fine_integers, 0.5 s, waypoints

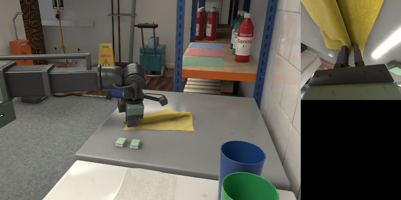R 591 264 872, -16 28 -95, 46 -83 -33, 18. Camera 850 -484 1259, -23 90 -37, 97 25 0
59108,26415,87198,-27283,-7070,1198,1775

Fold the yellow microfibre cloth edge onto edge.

59480,26003,89575,-24601,-6274,2026,2575
